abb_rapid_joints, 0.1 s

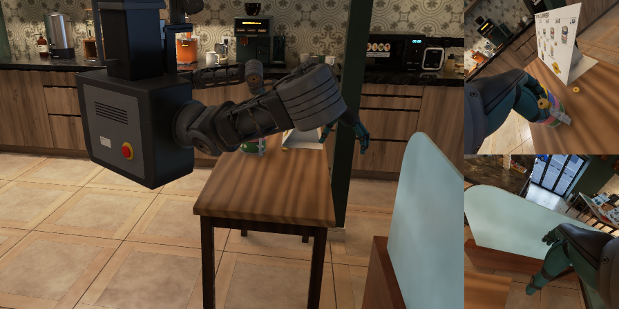R joints 30 118 -15 138 -97 90 -65, 363 -445 1054, 14 5 -99, 26 -96 -1, 96, tips 15 -12 123, 21 106 124, 4 106 125, -13 107 122. L joints 87 17 -79 76 47 -93 78, 672 66 975, 0 1 -100, -91 -41 -1, 21, tips 15 -28 124, 24 -64 125, 6 -65 125, -10 -40 64. Torso joints 415. Base. Camera -628 -878 1438, 70 60 -38, 65 -76 0
T_ROB_R: MoveAbsJ [30.5,118.1,-15.3,138.0,-97.2,90.4,-65.4], vmax, fine, tool0;
T_ROB_R: g_MoveTo 96.0;
T_ROB_R: Set_thumb [15.0,-11.9,123.1];
T_ROB_R: Set_index [21.1,105.6,124.2];
T_ROB_R: Set_middle [4.0,106.2,125.3];
T_ROB_R: Set_ring [-12.5,106.7,121.6];
T_ROB_L: MoveAbsJ [86.8,16.9,-78.8,75.5,47.4,-92.8,78.2], vmax, fine, tool0;
T_ROB_L: g_MoveTo 21.5;
T_ROB_L: Set_thumb [15.3,-28.1,124.2];
T_ROB_L: Set_index [24.0,-63.9,125.3];
T_ROB_L: Set_middle [6.5,-65.2,125.1];
T_ROB_L: Set_ring [-9.7,-40.5,64.3];
Set_torso [414.5];
Set_base [0.0,0.0,0.0];

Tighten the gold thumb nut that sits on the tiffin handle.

T_ROB_R: MoveAbsJ [30.6,118.2,-15.1,137.9,-96.9,90.5,-65.6], vmax, fine, tool0;
T_ROB_L: MoveAbsJ [86.4,23.5,-78.4,80.9,53.6,-80.0,59.3], vmax, fine, tool0;
T_ROB_L: g_MoveTo 5.7;
T_ROB_L: Set_thumb [16.3,-38.9,121.3];
T_ROB_L: Set_index [23.1,-57.8,123.7];
T_ROB_L: Set_middle [6.5,-60.9,123.6];
T_ROB_L: Set_ring [-9.7,-40.4,61.7];
Set_torso [412.8];
